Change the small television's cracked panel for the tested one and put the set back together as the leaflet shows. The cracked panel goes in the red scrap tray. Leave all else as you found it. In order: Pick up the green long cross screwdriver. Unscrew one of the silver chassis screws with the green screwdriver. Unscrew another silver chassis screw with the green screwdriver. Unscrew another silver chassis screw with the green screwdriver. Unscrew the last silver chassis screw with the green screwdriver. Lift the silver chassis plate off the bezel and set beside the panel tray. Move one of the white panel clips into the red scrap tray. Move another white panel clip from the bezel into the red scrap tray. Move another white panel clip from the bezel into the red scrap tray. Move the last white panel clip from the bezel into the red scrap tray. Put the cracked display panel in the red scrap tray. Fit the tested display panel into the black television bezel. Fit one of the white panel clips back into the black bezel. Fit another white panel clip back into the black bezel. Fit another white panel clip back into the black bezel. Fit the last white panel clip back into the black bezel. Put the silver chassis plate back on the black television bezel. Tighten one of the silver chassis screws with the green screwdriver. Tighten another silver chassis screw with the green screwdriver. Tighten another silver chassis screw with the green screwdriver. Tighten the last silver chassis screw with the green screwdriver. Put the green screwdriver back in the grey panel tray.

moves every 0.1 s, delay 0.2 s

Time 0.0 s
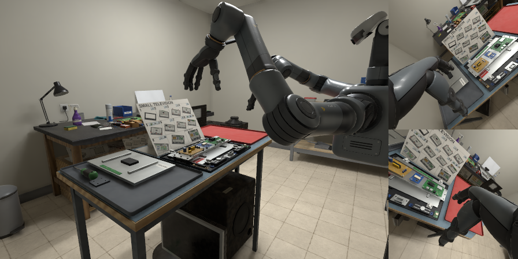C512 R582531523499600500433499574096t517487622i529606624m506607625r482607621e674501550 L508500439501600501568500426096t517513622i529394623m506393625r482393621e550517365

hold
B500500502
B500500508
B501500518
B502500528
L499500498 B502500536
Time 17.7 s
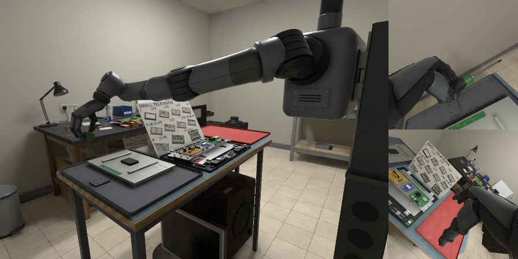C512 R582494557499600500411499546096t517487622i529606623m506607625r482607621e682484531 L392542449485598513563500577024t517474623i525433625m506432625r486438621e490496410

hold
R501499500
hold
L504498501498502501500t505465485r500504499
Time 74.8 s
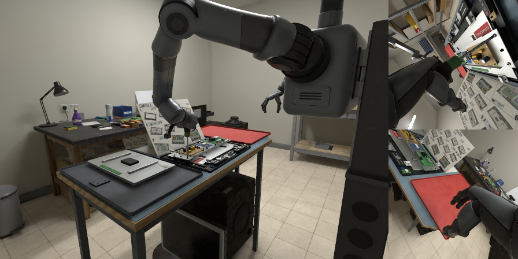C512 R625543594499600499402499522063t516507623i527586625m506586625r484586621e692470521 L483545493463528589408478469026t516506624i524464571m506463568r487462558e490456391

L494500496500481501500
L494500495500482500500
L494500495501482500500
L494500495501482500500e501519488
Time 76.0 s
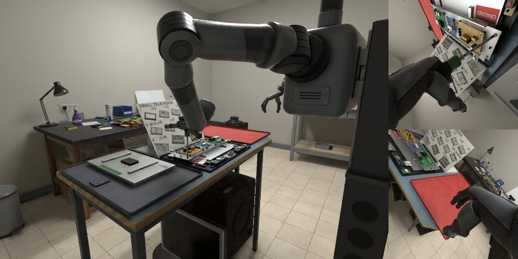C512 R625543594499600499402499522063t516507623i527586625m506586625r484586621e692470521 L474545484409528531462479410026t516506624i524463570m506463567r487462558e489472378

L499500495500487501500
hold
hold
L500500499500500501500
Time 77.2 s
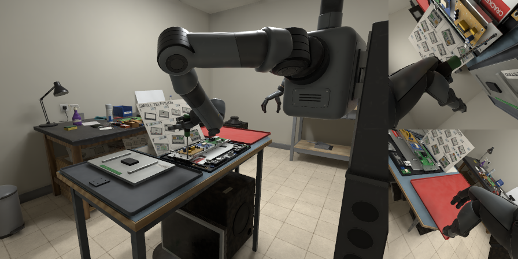C512 R625543594499600499402499522063t516507623i527586625m506586625r484586621e692471521 L473545477404528490504479402026t516506624i524463570m506463567r487462558e487478389

Re500500499 L502500493500481501500e501509524
L503500493500481501500
L503500493499481500500
L503500493499481500500
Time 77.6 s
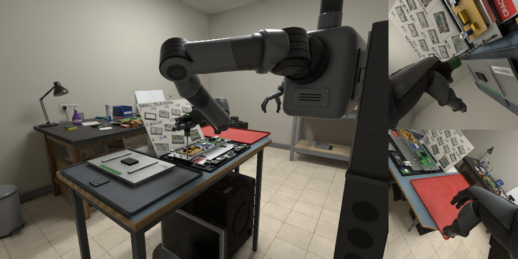C512 R625543594499600499402499522063t516507623i527586625m506586625r484586621e692470521 L474545473411528464531479407026t516506624i524464570m506463567r487462558e487482399

L503500493500481500500
L504500493500481500500e504509519
L505501495499481500500e505487531
Re501500500 L506501496499481500500e507466540
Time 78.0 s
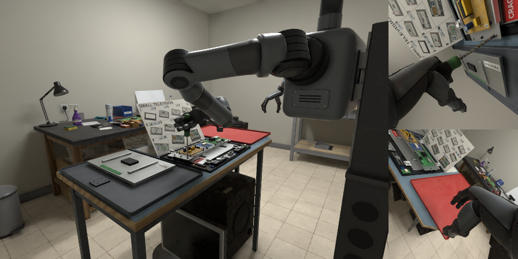C512 R625543594499600499402499522063t516507623i527586625m506586625r484586621e692471521 L476545468425528440556478420026t516506624i524463570m506463567r487462558e488488406

L506501495500481501500e509462539
L506500495500481500500e512470533
Re500501499 L506500495499481500500e512478528
L506500496500481500500e512484524
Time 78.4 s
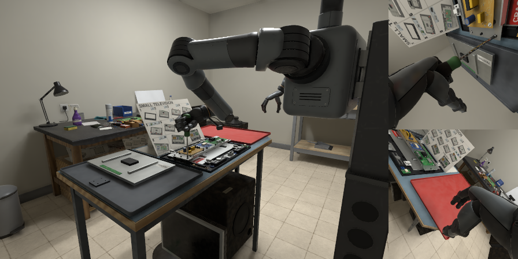C512 R625543594499600499402499522063t516507623i527586625m506586625r484586621e692471521 L480545466445527421577479439026t516506624i524464570m506463567r487462558e491477420

L506500496500481499500e512487522
L507500497500481499500e512490520
L508500498500481500500e512492518
L508500498500481500500e511494516
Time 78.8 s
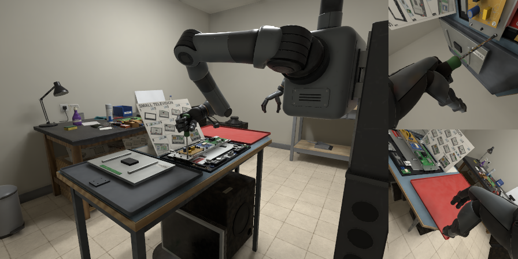C512 R625543594499600499402499522063t516507623i527586625m506586625r484586621e692471521 L484545463470527409591478464026t516506624i524463570m506463567r487462558e496469431

L508500498500481499500e510496514
L507500498500482499500e509497513
L507500499500482500500e509498512
L507500500500481500500e510498512
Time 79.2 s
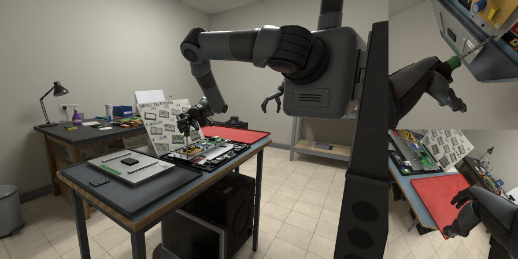C512 R625543594499600499402499522063t516507623i527586625m506586625r484586621e692471521 L488545462498527404597478491026t516506624i524463570m506463567r487462558e501467438

L508500500500481500500e510499511
L508499501500482500500e509500511
L507499502500482500500e510499511
L506500503500481499500e510501512
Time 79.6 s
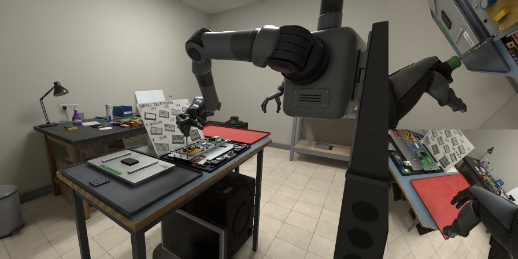C512 R625543594499600499402499522063t516507623i527586625m506586625r484586621e692471521 L493545463525528407596479519026t516506624i524463570m506463567r487462558e505466443

L506500503500482499500e509502510
L506501502500484500500e509502509
L505500502500488500500e507502507
L504500502500491500500e505502505
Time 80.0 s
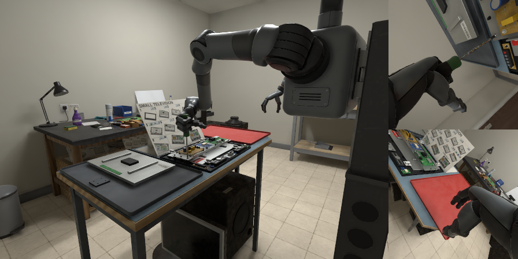C512 R625543594499600499402499522063t516507623i527586625m506586625r484586621e692470521 L497545464549527417587478544026t516506624i524463570m506463567r487462558e509466448

Le503501503
hold
hold
L500499500
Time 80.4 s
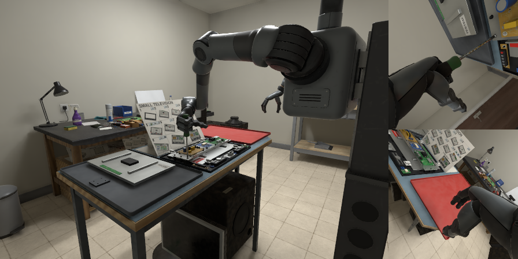C512 R625543594499600499402499522063t516507623i527586625m506586625r484586621e692471521 L498545465558528423582478554026t516506624i524463570m506463567r487462558e511466450

L500498500
L501496499
L501496499
L498496498500506500500
L495497496500513500500
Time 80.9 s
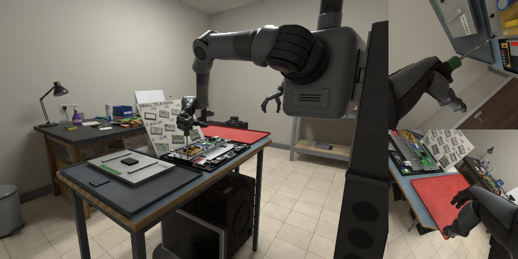C512 R625543594499600499402499522063t516507623i527586625m506586625r484586621e692471521 L499544465558527423582478554026t516506624i524463570m506463567r487462558e511466450

L494498496500516500500
L494498497500518500500e506486501
L493499498500519500500e506486502
L493499499500519500500e505487500
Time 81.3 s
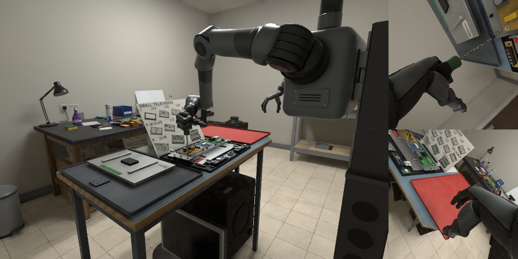C512 R625543594499600499402499522063t516507623i527586625m506586625r484586621e692471521 L496543463542527413590478537026t516506624i524463570m506463567r487462558e512462450

L493499499501519500500e504486499
L492498498501518500500e504485498
L492498499500518500500
L494500499500519500500
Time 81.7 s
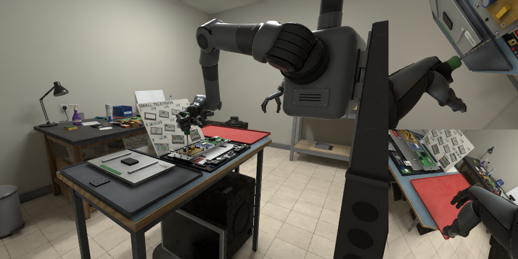C512 R625543594499600499402499522063t516507623i527586625m506586625r484586621e692471521 L492542462516527405597478510026t516506624i524463570m506463567r487462558e514457450

L493500500500519500500
L492500500500518500500
L492500501501518500500
L493500502501519500500e498491493
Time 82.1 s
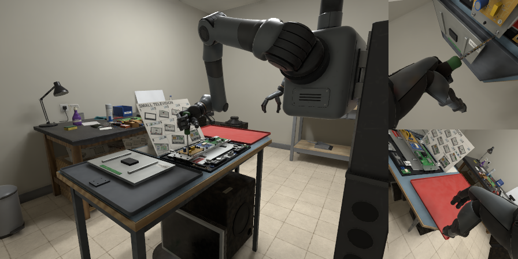C512 R625543594499600499402499522063t516507623i527586625m506586625r484586621e692470521 L487542462488527404596478482026t516506624i524463570m506463567r487462558e516451449

L493501502500519500500e493494490
L493500502500518500500e488497487
L493500503501518500500e487497486
L494500504501519500500e486499485
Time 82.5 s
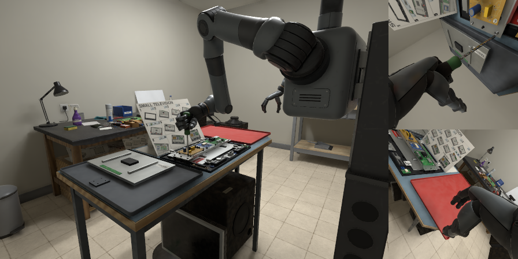C512 R625543594499600499402499522063t516507623i527586625m506586625r484586621e692471521 L483543463462527411587478456026t516506624i524463570m506463567r487462558e515447447

L494500504500519500500e483502482
L494500504500519500500e481505479
L494500505500519500500e481506478
L494500506500518500500e481507477
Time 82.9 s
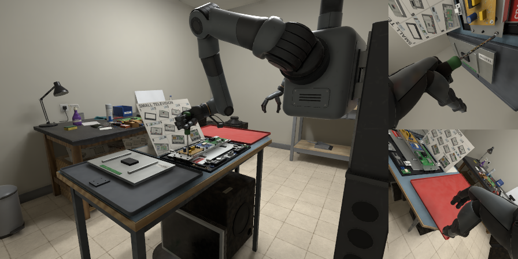C512 R625543594499600499402499522063t516507623i527586625m506586625r484586621e692471521 L479543466439527426571478433026t516506624i524463570m506463567r487462558e508447440

L494500506500518500500e481509475
L495501506500519500500e482509474
L495500506500519500500e483509472
L495500505500519500500e484509469
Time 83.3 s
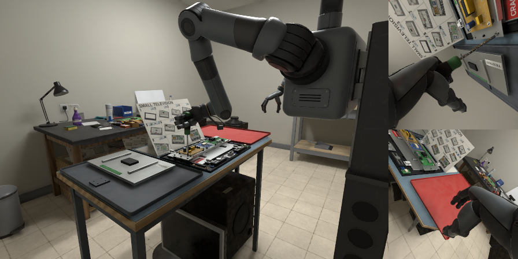C512 R625543594499600499402499522063t516507623i527586625m506586625r484586621e692471521 L476543470421527446550478416026t516506624i524463570m506463567r487462558e500450430

L496500505500519500500e485510468
L497500506500519500500e487510467
L497500507501519500500e489511466
L497500507500519500500e490512463
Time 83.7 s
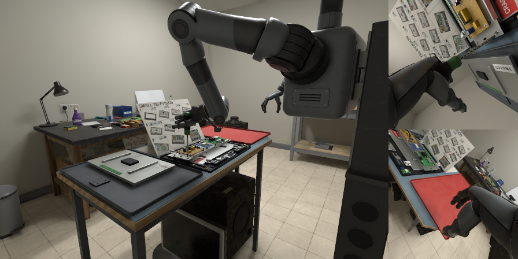C512 R625543594499600499402499522063t516507623i527586625m506586625r484586621e692471521 L474543473408527470524478406026t516506624i524463570m506463567r487462558e493454417

L498499507500519500500e493511463
L499500507500517500500e495511466
L500500504500511500500
L499500501
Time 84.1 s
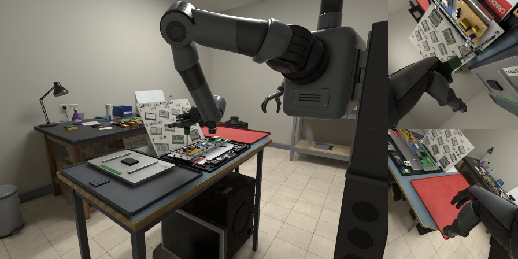C512 R625543594499600499402499522063t516507623i527586625m506586625r484586621e692471521 L473543477404527497497478403026t516506624i524463570m506463567r487462558e489459402

hold
hold
L501500504500508499500e499506485
L501500507500516499500e499511471
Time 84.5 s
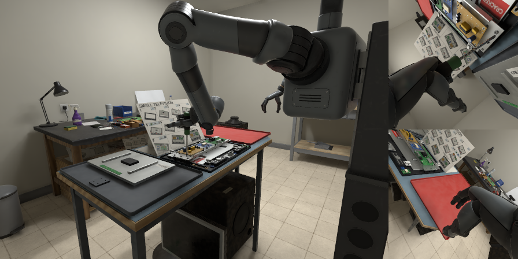C512 R625543594499600499402499522063t516507623i527586625m506586625r484586621e692471521 L473543479404527503491478403026t516506624i524463570m506463567r487462558e489461397

L501500507501519500500e501512467
L501500506501519500500e503512468
L502500507500519500500e503511469
L503499508500520500500e504507475
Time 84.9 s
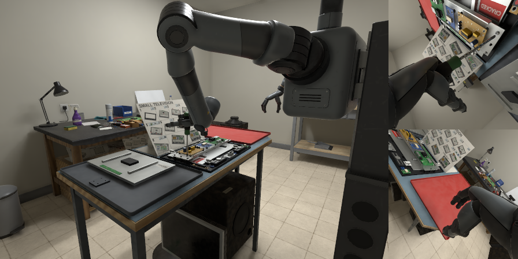C512 R625543594499600499402499522063t516507623i527586625m506586625r484586621e692471521 L474543482407527524470479407026t516506624i524463570m506463567r487462558e488464388

L504500507500520500500m500497498r500500503
L504500507500519500500r500500504
L504500507500519499500r500500505
L505500506500520499500m500497497
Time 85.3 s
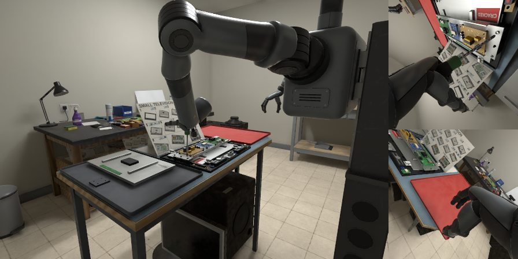C512 R625543594499600499402499522063t516507623i527586625m506586625r484586621e692471521 L476543487417526550445478420027t516506624i524463570m506462568r487462559e490467377

L505500505499519500500m500498496r500500499e501493500
L504501504499517500500m500498495r500500497e500484510
L504500505499517499500
L506500505499518499500
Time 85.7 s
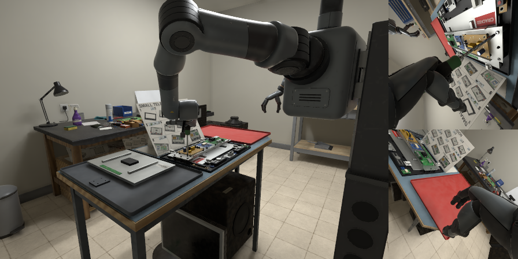C512 R625543594499600499402499522063t516507623i527586625m506586625r484586621e692471521 L478542490434526571425478438027t516506624i524463570m506461568r487462562e491467374

L507499504499519499500
L507499503499519500500
L507499502499519500500
L508500502499519500500
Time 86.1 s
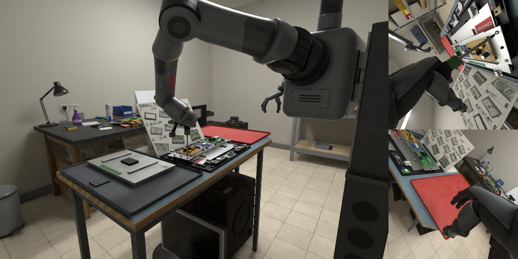C512 R625543594499600499402499522063t516507623i527586625m506586625r484586621e692471521 L482543492456526586410478461027t516506624i524463570m506462567r487462560e491459383

L508500502499519500500
L508499502499518500500
L508499502499518500500
L508500501500519500500
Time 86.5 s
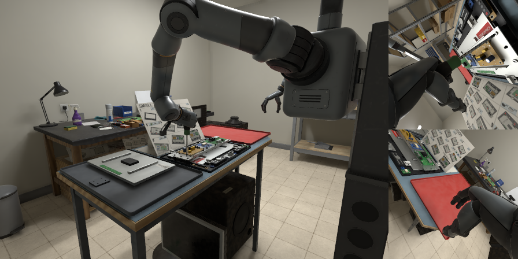C512 R625543594499600499402499522063t516507623i527586625m506586625r484586621e692471521 L486542493482527595403478488027t516506624i524463570m506462567r487462560e490455392

L507499500500519500500
L507500499500518499500
L507500499500518500500
L507501499500519500500
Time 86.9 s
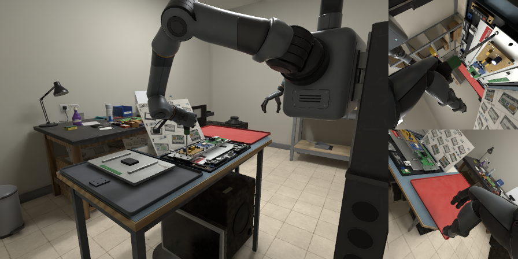C512 R625543594499600499402499522063t516507623i527586625m506586625r484586621e692471521 L491542494510527596404478516027t516506624i524463570m506462567r487462560e490455401

L507500498500519500500
L507501497500518500500
L507500497500518500500
L507500497500519500500
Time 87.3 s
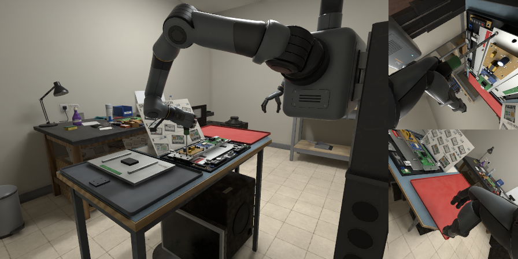C512 R625543594499600499402499522063t516507623i527586625m506586625r484586621e692471521 L495543493536527589412478542027t516506624i524463570m506461567r487462560e490458409

L507501496500519500500e505507525
L507501496500518500500e508505528
L506501496500517501500e510504528
L505501495500516501500e510505525
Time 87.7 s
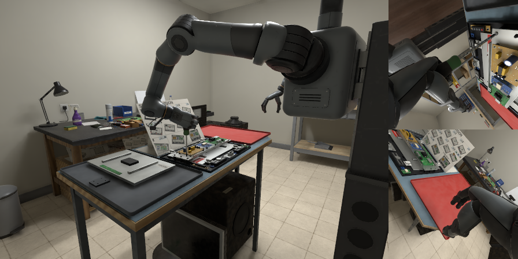C512 R625543594499600499402499522063t516507623i527586625m506586625r484586621e692471521 L499543491560527575428478565027t516506624i524463570m506461567r487462560e492462419

L504499496500513500500e509504520
L503500496500510500500e507504515
L501501498500505500500e504502509
Le501501503
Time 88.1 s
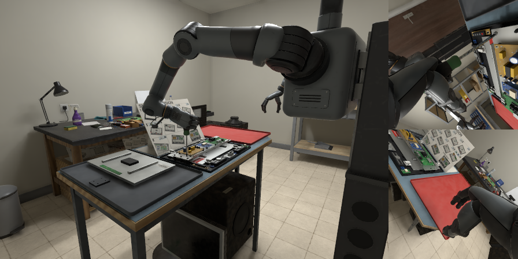C512 R625543594499600499402499522063t516507623i527586625m506586625r484586621e692471521 L501543488575527561444478580027t516506624i524463570m506461567r487462560e496464429

hold
hold
L501499500499500500500
L502499499499500499500
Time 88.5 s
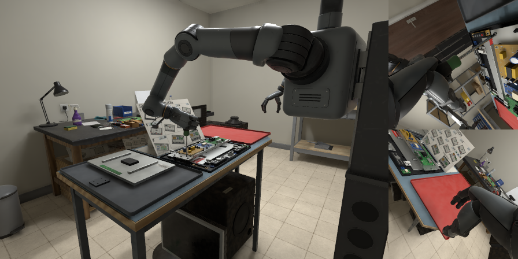C512 R625543594499600499402499522063t516507623i527586625m506586625r484586621e692471521 L502544488577527558446478581027t516506624i524463570m506461567r487462560e497465432

hold
L500500499500500499500
L500501500
L501503500
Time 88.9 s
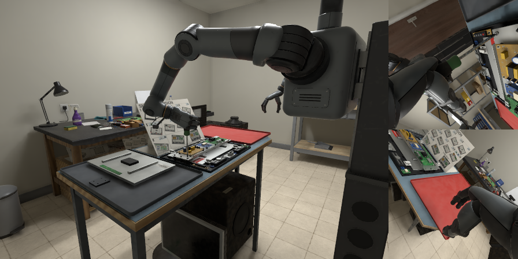C512 R625543594499600499402499522063t516507623i527586625m506586625r484586621e692471521 L502543488577527558445479581027t516506624i524463570m506461567r487462560e497465432

L501503500
L500503500499499500500
L499501502499495500500
L497500503500491500500
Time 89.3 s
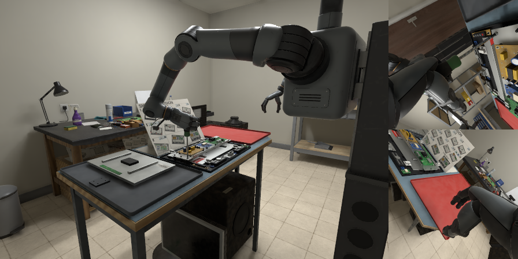C512 R625543594499600499402499522063t516507623i527586625m506586625r484586621e692471521 L502544488577526558445480581027t516506624i524463570m506461567r487462560e497466432

L496501504500487500500
L495501505500483500500
L495501505500481500500
L494501505500481500500
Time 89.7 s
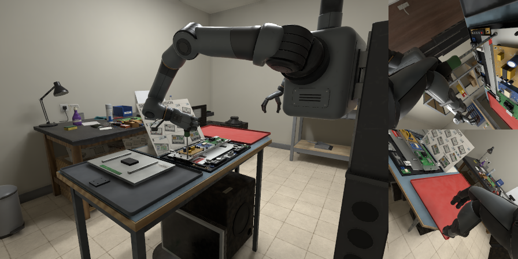C512 R625543594499600499402499522063t516507623i527586625m506586625r484586621e692471521 L501545490567526570433480572027t516506624i524463570m506461567r487462560e495464429

L493501505500481500500
L492500504501481500500
L491500502501481500500
L491500502501481500500
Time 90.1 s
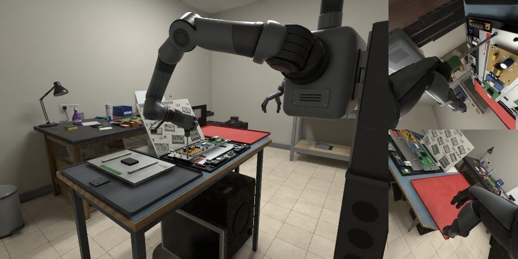C512 R625543594499600499402499522063t516507623i527586625m506586625r484586621e692471521 L497545493544527586415480550027t516506624i524463570m506461567r487462560e493459422

L492501501501481500500
L493501501500482500500e496496476
L492501501500482499500e495499472
L491501500501481499500
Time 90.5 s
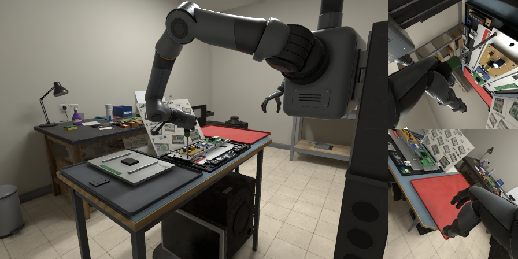C512 R625543594499600499402499522063t516507623i527586625m506586625r484586621e692471521 L492545494517527595405479523027t516506624i524463570m506461567r487462560e492455414

L491500499501481500500
L492500499500481500500e498502471
L493500499500481500500e497505470
L493500498501482500500e498507471
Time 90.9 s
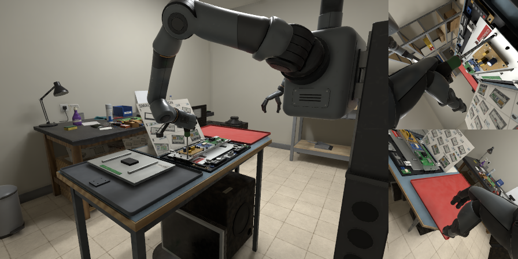C512 R625543594499600499402499522063t516507623i527586625m506586625r484586621e692471521 L487545494490527596402480495027t516506624i524463570m506461567r487462560e491454403

L492500498501482500500e499510471
L492500497500481500500
L492500497501481500500
L492500497501481500500
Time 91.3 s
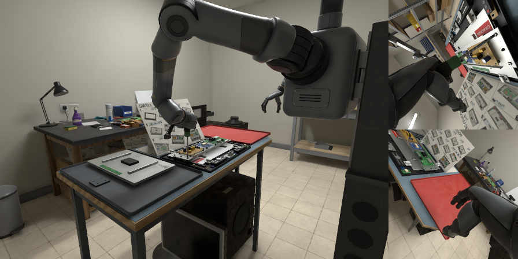C512 R625543594499600499402499522063t516507623i527586625m506586625r484586621e692471521 L483545493463527589407480468027t516506624i524463570m506461567r487462560e490457390

L493500496501481500500
L494500495501482501500
L494499495501482501500
L494499495501482500500
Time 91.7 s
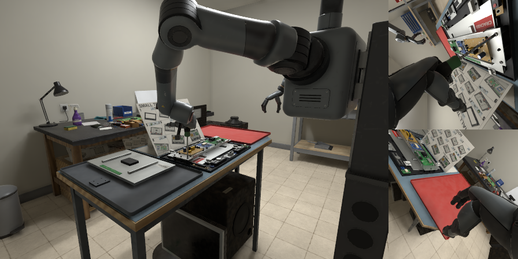C512 R625543594499600499402499522063t516507623i527586625m506586625r484586621e692471521 L479545491439527575420480443027t516506624i524463570m506461567r487462560e490464379

L493499495501481500500e499509499
Re501500499 L494499495501480501500
L495499494501480501500
L495500493500482501500
